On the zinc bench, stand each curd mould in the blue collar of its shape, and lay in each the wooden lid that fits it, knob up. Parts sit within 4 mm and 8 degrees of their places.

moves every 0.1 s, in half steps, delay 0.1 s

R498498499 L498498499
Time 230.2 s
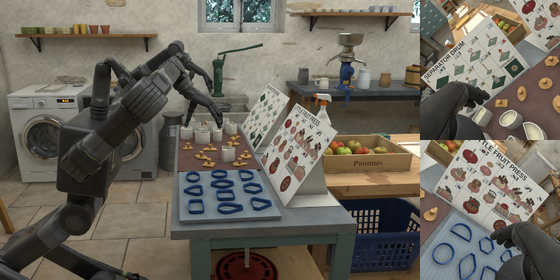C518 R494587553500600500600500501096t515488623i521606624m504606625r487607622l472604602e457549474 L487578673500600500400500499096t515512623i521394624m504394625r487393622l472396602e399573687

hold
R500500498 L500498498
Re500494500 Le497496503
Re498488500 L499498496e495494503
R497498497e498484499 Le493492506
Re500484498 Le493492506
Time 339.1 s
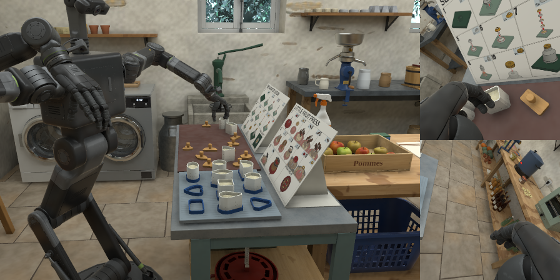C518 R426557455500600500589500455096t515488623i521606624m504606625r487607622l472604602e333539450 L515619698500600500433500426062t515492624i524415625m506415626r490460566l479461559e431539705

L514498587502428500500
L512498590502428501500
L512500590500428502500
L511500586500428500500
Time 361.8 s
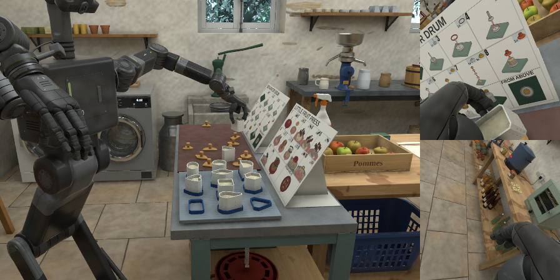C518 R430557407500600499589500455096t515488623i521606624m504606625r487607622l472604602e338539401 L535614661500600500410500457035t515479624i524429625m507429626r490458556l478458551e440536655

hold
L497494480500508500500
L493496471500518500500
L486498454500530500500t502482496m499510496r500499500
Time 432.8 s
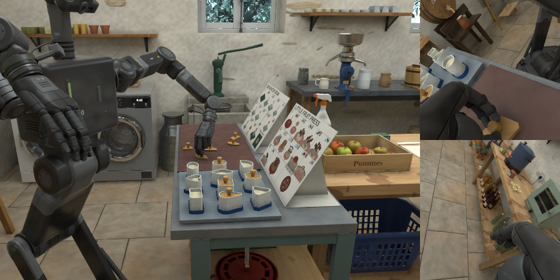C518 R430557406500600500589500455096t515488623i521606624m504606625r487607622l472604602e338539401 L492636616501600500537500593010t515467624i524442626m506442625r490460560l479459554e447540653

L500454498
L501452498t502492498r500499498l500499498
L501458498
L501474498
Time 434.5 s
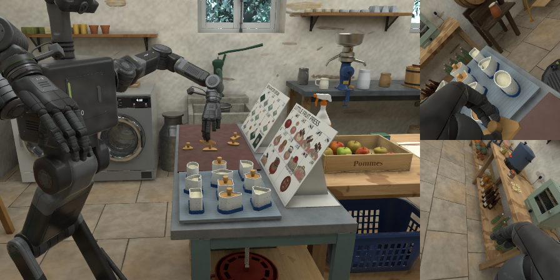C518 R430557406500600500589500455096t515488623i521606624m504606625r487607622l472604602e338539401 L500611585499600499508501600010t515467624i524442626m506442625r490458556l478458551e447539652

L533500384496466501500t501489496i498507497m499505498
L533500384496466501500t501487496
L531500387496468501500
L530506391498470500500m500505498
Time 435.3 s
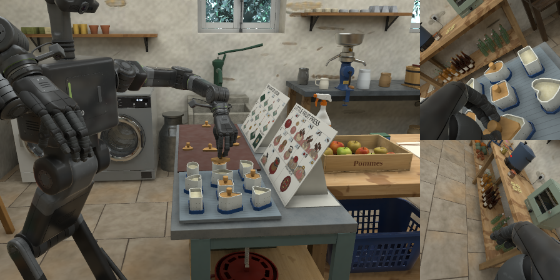C518 R430557406500600500589500455096t515488623i521606624m504606625r487607622l472604602e338539401 L511615544498600496469503595009t515466624i524442626m506442624r490457556l478458551e470561637

L505534486
L500520498500498500500t501490497i498506497m500504498
L498506500t500493498i499505498m500503499
hold
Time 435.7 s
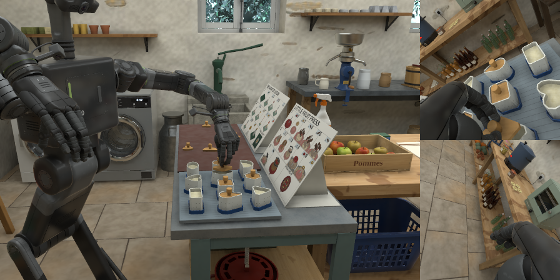C518 R430557406500600500589500455096t515488623i521606624m504606625r487607622l472604602e338539401 L512619542499600496466504594010t515467624i524442625m506442624r490457556l478458551e471563636

hold
L501500504
L500500506
L500502506
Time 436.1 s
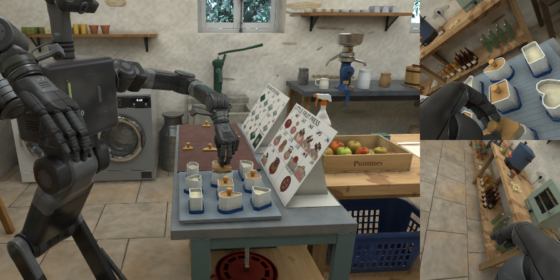C518 R430557406500600500589500455096t515488623i521606624m504606625r487607622l472604602e338539401 L512620543499600496466503594010t515467624i524442625m506442625r490457556l478458551e471563636

L499504504
L500508502
L500512500
L500516500
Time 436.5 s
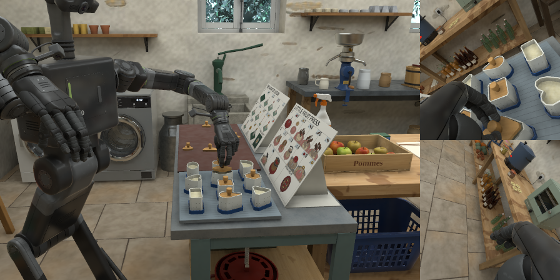C518 R430557406500600500589500455096t515488623i521606624m504606625r487607622l472604602e338539401 L512621543499600496466504594010t515467624i524442625m506442625r490457556l478458551e471563636

L500516500
L500514500
L500510500
L500506500
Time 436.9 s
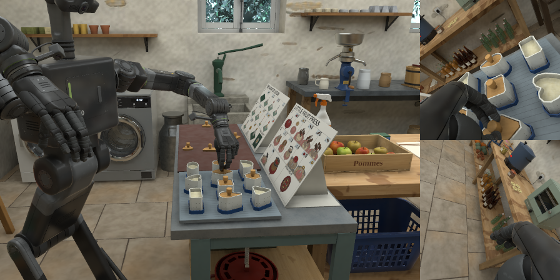C518 R430557406500600500589500455096t515488623i521606624m504606625r487607622l472604602e338539401 L512624543499600496466504594010t515467624i524442625m506442625r490457556l478458551e471564636

hold
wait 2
Lt501496499i499503499m500502499
Lt501500500i500501500m500501500
Lt500501500i500499500m500499500
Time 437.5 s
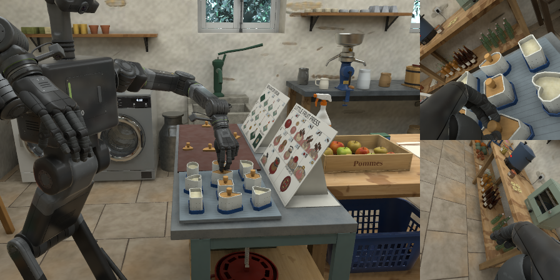C518 R430557406500600500589500455096t515488623i521606624m504606625r487607622l472604602e338539401 L512625543499600496466504594010t515467624i524442626m506442625r490457556l478458551e471564636

Lt500501500i500498500m500498500
Lt500502500i500497500m500497500
Lt500502500i500497500m500497500
Lm500497500
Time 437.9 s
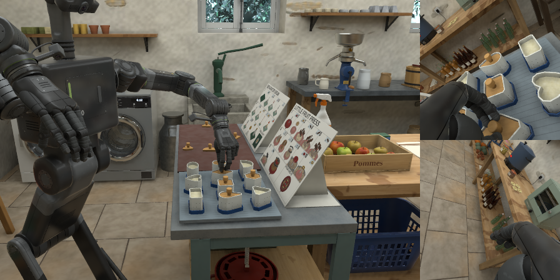C518 R430557406500600500589500455096t515488623i521606624m504606625r487607622l472604602e338539401 L512625543499600496466503594016t515470624i525438626m506439625r490457556l478458551e471564636

Li500497500m500497500r500500503l500500503
L500488502t500502500i499495499m500495500r500501504l501502505
L500470502t500503500r500504505l501503504
L498456517498496499500i500498500r500502505l501502504
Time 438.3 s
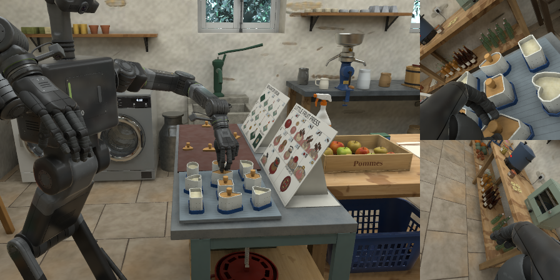C518 R430557406500600500589500455096t515488623i521606624m504606625r487607622l472604602e338539401 L512623543499600496466503594022t515471624i524435625m506435625r490458559l478459555e470563636

L495456545500490500500r500499504l500500503
L490464577500484500500t500504500i500496500m500496500r500499503l500500503
L488476598500478500500r500500502
L486488609502476500500
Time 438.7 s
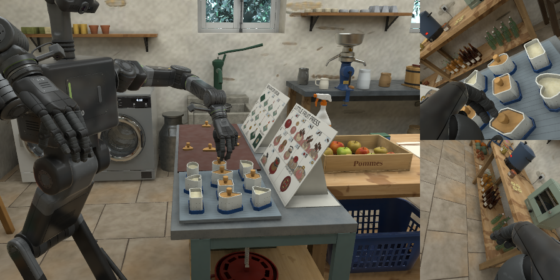C518 R431557406500600500589500455096t515488623i521606624m504606625r487607622l472604602e338539401 L511615554500600495459504591028t515475624i524431625m506431625r490459564l478461559e461552646

L487494611502476501500r500501501
L489498610502476501500e424428534
L488500608502474501500e426434525
L490500608502474500500
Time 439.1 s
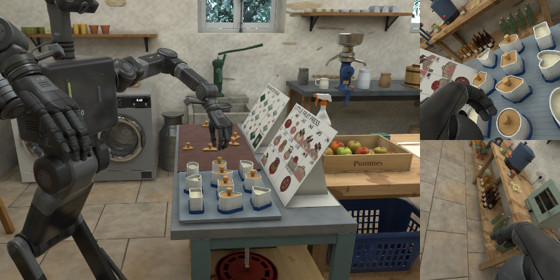C518 R430557406500600500589500455096t515488623i521606624m504606625r487607622l472604602e337539401 L508614579500600496441503581032t515477624i524429625m506430625r490460566l478461559e445536653

L489500610502476501500
L491500612502476501500l500500501
L491498610504474501500
L489500610504474499500
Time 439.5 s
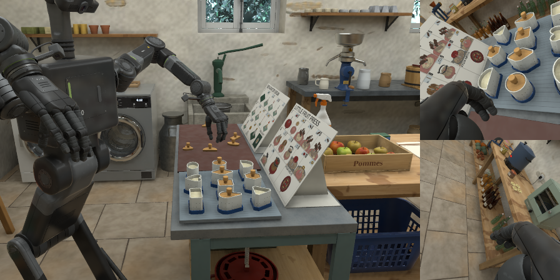C518 R430557406500600500589500455096t515488623i521606624m504606625r487607622l472604602e337539401 L505614599501600498430502571032t515477624i524429625m506430625r490460566l478461559e432527655

L488500608502476501500
L490504608502476501500
L490508608502474501500
L491518601502476501500
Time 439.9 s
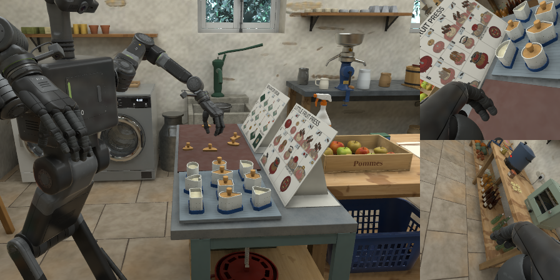C518 R430557406500600500589500455096t515488623i521606624m504606625r487607622l472604602e337539401 L503615622501600499418501557032t515477624i524429625m506430625r490460566l478461560e420526656

L492530591502480501500
L493542570502484500500
L495552547500488500500
L500550523
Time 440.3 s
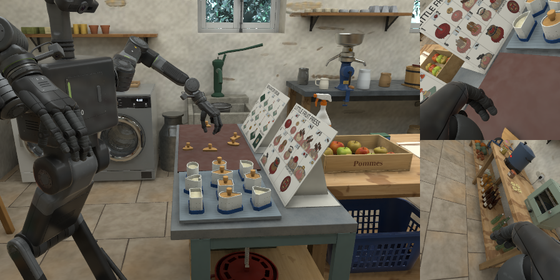C518 R430557406500600500589500455096t515488623i521606624m504606625r487607622l472604602e338539401 L501622639501600500411500545032t515477624i524429625m506430625r490460566l478461560e417532657

L502542508
L502526500
hold
L501500498502500500500
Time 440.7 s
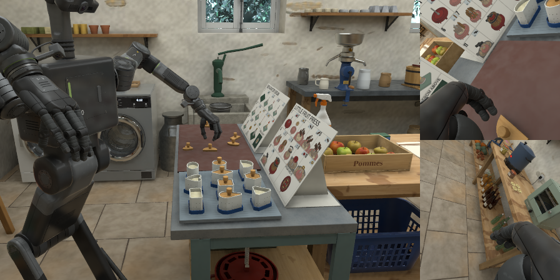C518 R430557406500600500589500455096t515488623i521606624m504606625r487607622l472604602e338539401 L501630641500600500410500544032t515477624i524429625m506430625r490460566l478461560e418536658

hold
hold
hold
hold
L500506500
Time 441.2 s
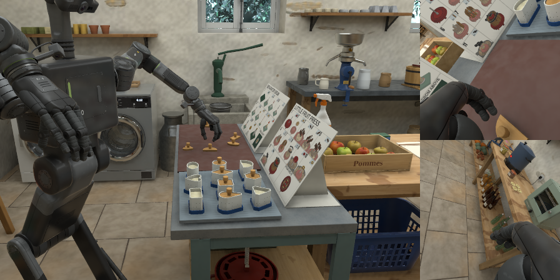C518 R430557406500600500589500455096t515488623i521606624m504606625r487607622l472604602e338539401 L501630641500600500410500544032t515477624i524429625m506430625r490460566l478461560e419535658

L500512502
L500520502
L502522501t500498500i500501500m500502500
L500524500t500493500i500507500m500507500
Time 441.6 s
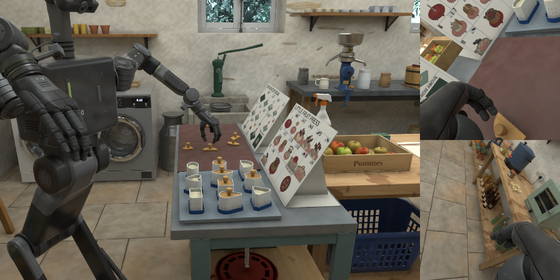C518 R430557406500600500589500455096t515488623i521606624m504606625r487607622l472604602e338539401 L501633642500600500410500544032t515476624i524429625m506430625r490460566l478461560e419538658

L501522498t500489500i500510500m500511500
L501518498t500490500i500511500m500511500
L501512498t501500500i499500500m501500500
Lt501495498i499501499m500501499r500500499l501500499
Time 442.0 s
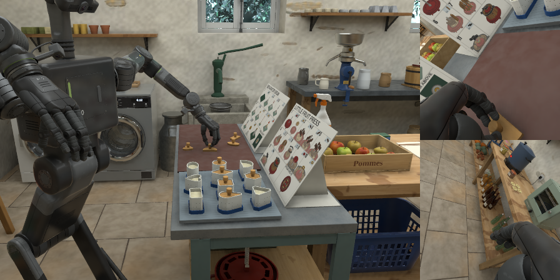C518 R430557406500600500589500455096t515488623i521606624m504606625r487607622l472604602e338539401 L501638642500600500410500544015t515468624i523438625m506439625r490460566l478461560e421540658

Lt501490497i499503499m500503498r500500497l501500497
Lt501487496i499507498m500507497
Lt500492498i500505499m500505499r500500497l501500497
Li500505499r500500497l501500497
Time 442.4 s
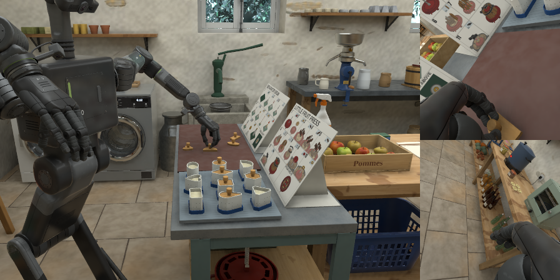C518 R430557406500600500589500455096t515488623i521606624m504606625r487607622l472604602e338539401 L501638642500600500410500544010t516465623i524439625m506440625r490460562l479461556e421541658

Lt500492498
Lt501491497m500505498r500500497l500500498
Lt501490497i499505499r500499497l500500498
L502490500
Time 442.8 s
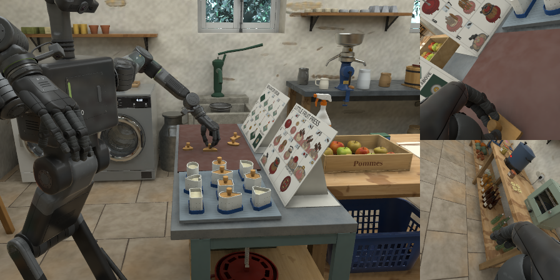C518 R430557406500600500589500455096t515488623i521606624m504606625r487607622l472604602e338539401 L501638642500600500410500544010t516465624i524440625m507440625r490460559l479461554e421541658

L502478500r500499498l500499498
L500464498
L500454498
L501452498r499499499l500499499
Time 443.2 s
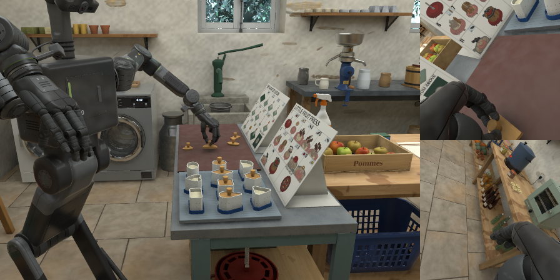C518 R430557406500600500589500455096t515488623i521606624m504606625r487607622l472604602e338539401 L501631642500600500410500544010t516465624i524440625m507440625r490459557l479460552e418537658

L501460498
L501476498
L501490498r500498499l500499499
hold
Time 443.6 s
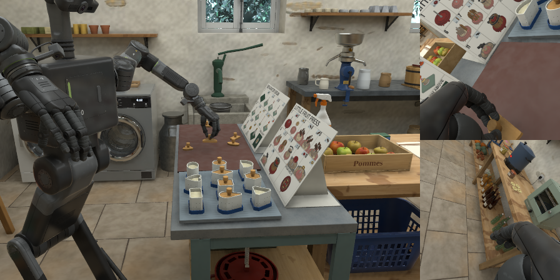C518 R430557406500600500589500455096t515488623i521606624m504606625r487607622l472604602e338539401 L501626642500600500410500544010t516465624i524440625m507440625r490458556l478459551e417534658

hold
L507490486500506500500
L514480472500514500500
L521470453500524500500
L527464444500530500500
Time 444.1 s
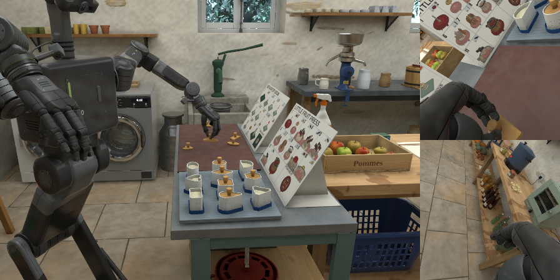C518 R430557406500600500589500455096t515488623i521606624m504606625r487607622l472604602e338539401 L502624638501600500413500550010t516465624i524440625m507440625r490457556l478458551e418534658

L532460432500534500500
L533462428498536500500
L535466425498538500500
L533470428498538500500i499506498
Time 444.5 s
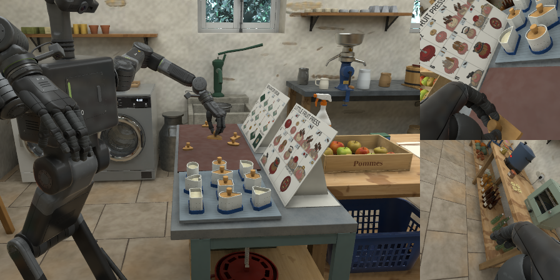C518 R430557406500600500589500455096t515488623i521606624m504606625r487607622l472604602e338539401 L508616625500600500428501569010t516465624i524440625m507440625r490457556l478458551e425537658

L535476425498538500500
L535482425498538500500
L535486425498538500500
L535490427498538500500t501493498i499505498
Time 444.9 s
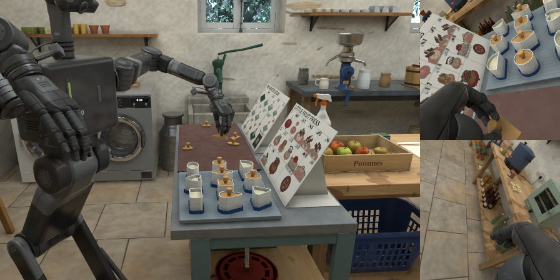C518 R430557406500600500589500455096t515488623i521606624m504606625r487607622l472604602e338539401 L515612610500600499449501586010t516465624i524440625m507440625r490457556l478458551e438541656

L535494425498538500500
L533496428498538500500t501492498
L533498426498538500500i499504499m499504499
L535500425500538500500
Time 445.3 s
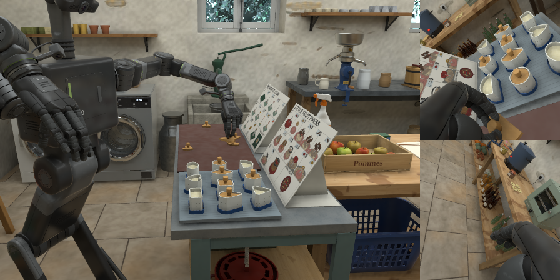C518 R430557406500600500589500455096t515488623i521606624m504606625r487607622l472604602e338539401 L523611593499600497478503597010t516466624i524440625m506441625r490457556l478458551e453547650

L535500425500538500500
L533500428500538500500
L533502426499538502500
L533504426499538502500
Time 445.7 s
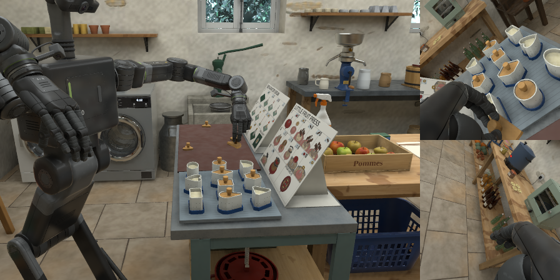C518 R430557406500600500589500455096t515488623i521606624m504606625r487607622l472604602e338539401 L529611580498600497501503600010t516465624i524440625m506441625r490457556l478458551e469552639

L532506430500536500500
L527510437500532500500t501491497i499506498m500504498
L524518447500528500500
L518524458500522498500
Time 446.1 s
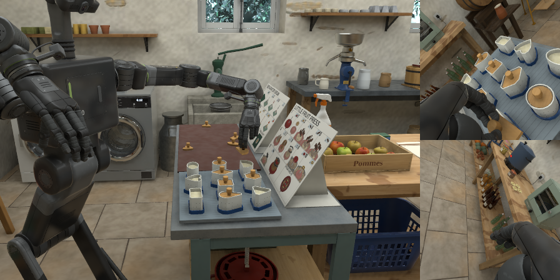C518 R431557406500600500589500455096t515488623i521606624m504606625r487607622l472604602e338539401 L535613567496600497526504597010t516465624i524440625m506441625r490457556l478458551e482556626

L510530475501514498500t500492498i499505498
L503530489
L500518498500502500500
hold
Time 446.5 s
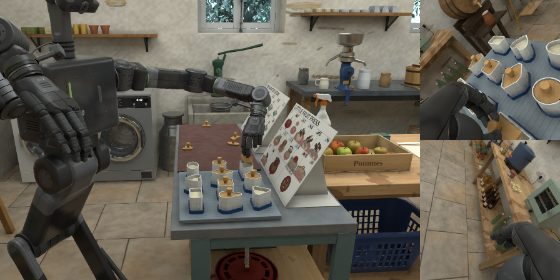C518 R431557406500600500589500455096t515488623i521606624m504606625r487607622l472604602e338539401 L537619562496600498534503594010t516466624i524440625m506441625r490457556l478458551e485559621

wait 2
L500498500
hold
L499498502502502500500
L500498506502504500500
L500500506502506500500
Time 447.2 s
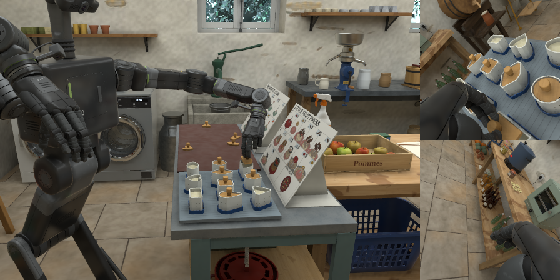C518 R431557406500600500589500455096t515488623i521606624m504606625r487607622l472604602e338539401 L537619562496600499535502594010t516466624i524440625m506441625r490457556l478458551e485559620

L499504504502504500500
L498508500
L498514500
L498516500
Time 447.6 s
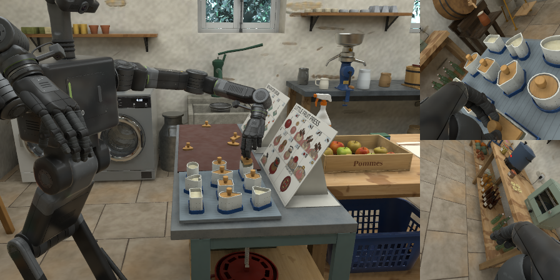C518 R431557406500600500589500455096t515488623i521606624m504606625r487607622l472604602e338539401 L537621563497600500537502593010t516466624i524440625m506441625r490457556l478458551e485560620

L498516500
L500512500
L500508500
L500504500
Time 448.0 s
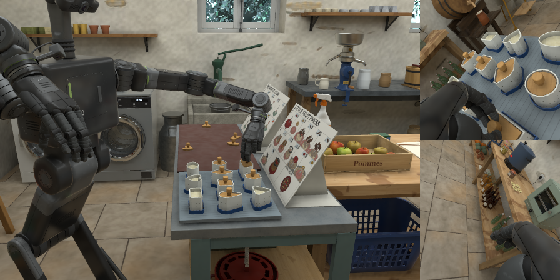C518 R431557406500600500589500455096t515488623i521606624m504606625r487607622l472604602e338539401 L537624563497600500537502593010t515466624i524440625m506441625r490457556l478458551e485561619

hold
hold
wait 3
L499498502
hold
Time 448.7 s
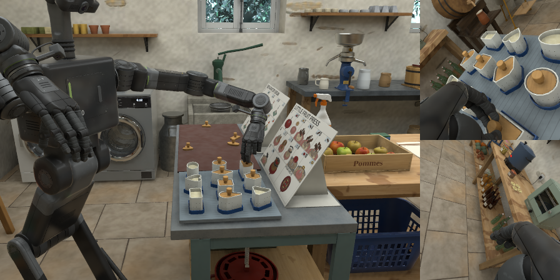C518 R431557406500600500589500455096t515488623i521606624m504606625r487607622l472604602e338539401 L537625563497600500537501593010t515466624i524440625m506441625r490457556l478458551e485561619

hold
L498498500
hold
L498498500
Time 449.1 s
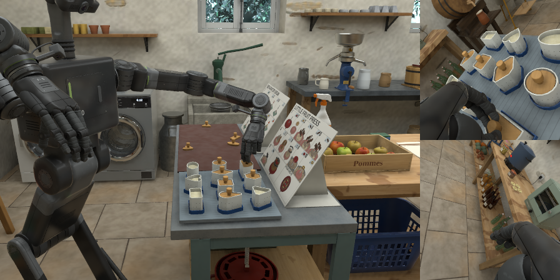C518 R431557406500600500589500455096t515488623i521606624m504606625r487607622l472604602e338539401 L537625563497600500537502593010t515466624i524440625m506441625r490457556l478458551e485561619

Lt500496499i499502500m500502500
Lt501500500i500500501m500501500
Lt500501500i500499500m500499500
Lt500502500i500499499m500498499
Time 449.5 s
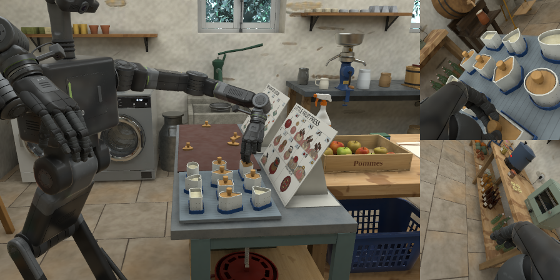C518 R431557406500600500589500455096t515488623i521606624m504606625r487607622l472604602e338539401 L537625563497600500537502593012t516467624i524439626m506440625r490457556l478458551e485561619

Lt500502500i500498499m500497500
Lt500502500i500498500m500498500
hold
Lm500498500r500502504l500502504
L498486500t500504500i500497500m500496500l500501503
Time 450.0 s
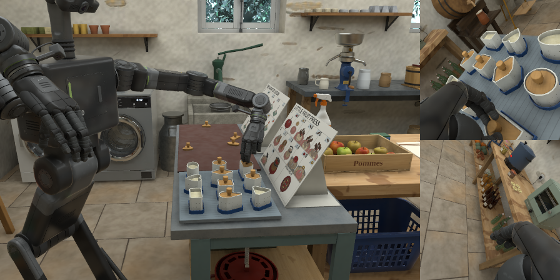C518 R431557406500600500589500455096t515488623i521606624m504606625r487607622l472604602e338539401 L537625563497600500537501593017t515469624i524437625m506438625r490457556l478458551e485561619

L498468500r500502507l501502505
L500456515500494500500i500497500r500500504l501501502
L497456538500482500500r500500504l500500502e475470541
L495466561500470500500t500504500i500495500m500495500r500500502l500500502e465472556
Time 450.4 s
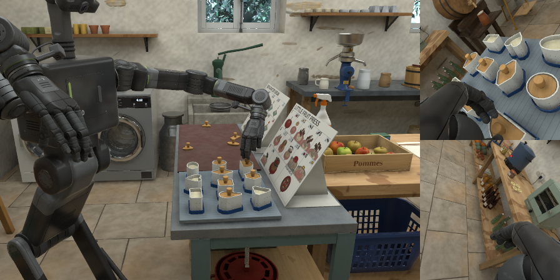C518 R431557406500600500589500455096t515488623i521606624m504606625r487607622l472604602e338539401 L537617566497600500532501595024t515473624i524434625m506434625r490459563l478460556e483558624

L492480574500464500500r500500502
L491488581500462500500r500500502
L494492582500462498500l500500502
L493494580500462498500r500501501
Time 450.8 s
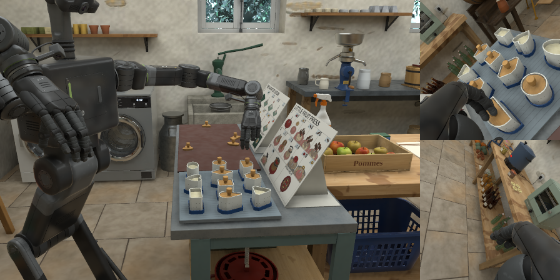C518 R430557406500600500589500455096t515488623i521606624m504606625r487607622l472604602e338539401 L536615580497600499510501599032t515476624i524429625m506429625r490459565l478460558e473554636

L493498578500462500500l501500501
L493498580502460500500l501500501
L495498578502462500500
L493500580502462500500
